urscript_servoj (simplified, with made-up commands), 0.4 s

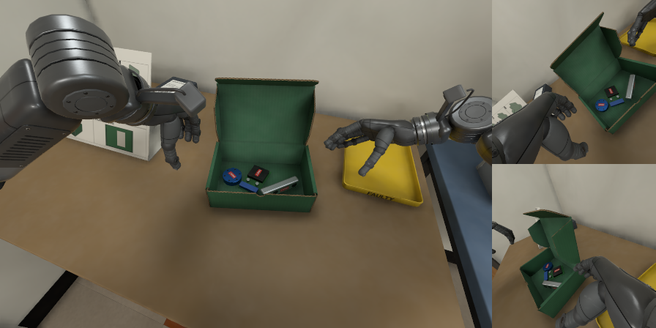R joints 72 62 -56 87 126 -64 7, 524 -231 908, -36 71 -60, 91 42 -5, 94, tips 15 -8 124, 21 101 126, 4 102 126, -12 101 122, -28 100 105. L joints 90 39 -53 122 64 -102 56, 473 117 976, 1 0 -100, -97 25 -1, 59, tips 15 -9 125, 21 -83 126, 4 -83 125, -12 -83 121, -28 -88 109. Torso joints 180. Base. Head 0 37. Camera 165 -2 1261, 69 0 -73, 0 -100 0
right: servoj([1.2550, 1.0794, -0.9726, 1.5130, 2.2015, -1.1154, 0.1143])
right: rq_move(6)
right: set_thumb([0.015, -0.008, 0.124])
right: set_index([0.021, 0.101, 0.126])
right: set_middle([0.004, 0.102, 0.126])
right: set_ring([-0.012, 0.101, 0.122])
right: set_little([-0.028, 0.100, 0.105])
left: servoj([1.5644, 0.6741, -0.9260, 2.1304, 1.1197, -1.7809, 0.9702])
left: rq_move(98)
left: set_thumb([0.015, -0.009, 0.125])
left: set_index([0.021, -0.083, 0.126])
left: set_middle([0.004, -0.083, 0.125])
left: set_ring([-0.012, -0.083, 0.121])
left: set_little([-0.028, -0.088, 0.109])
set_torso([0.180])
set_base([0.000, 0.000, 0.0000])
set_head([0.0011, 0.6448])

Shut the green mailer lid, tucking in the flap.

right: servoj([1.2699, 0.7292, -0.9799, 0.9749, 2.2714, -1.2660, -0.1750])
right: rq_move(0)
right: set_thumb([0.015, -0.012, 0.123])
right: set_index([0.021, 0.105, 0.124])
right: set_middle([0.004, 0.106, 0.125])
right: set_ring([-0.012, 0.107, 0.122])
right: set_little([-0.028, 0.104, 0.102])
left: servoj([1.8318, 0.4175, -1.1240, 1.9589, 1.1623, -1.7671, 1.1620])
left: rq_move(117)
left: set_thumb([0.015, -0.013, 0.125])
left: set_index([0.021, -0.081, 0.126])
left: set_middle([0.004, -0.082, 0.125])
left: set_ring([-0.012, -0.079, 0.121])
left: set_little([-0.028, -0.081, 0.109])
set_base([0.000, 0.000, 0.0001])
